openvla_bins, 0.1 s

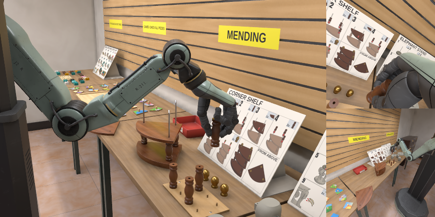R 154 66 936, 0 96 29, 99 -4 14, 15, tips 20 39 148, 31 74 149, 8 74 148, -14 52 68. Base. Camera 576, 0 -96 -29

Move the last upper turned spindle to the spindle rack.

129 143 127 128 128 128 2 128 128 128 128 128 128 128 128 128 128 128 128 128 128 128
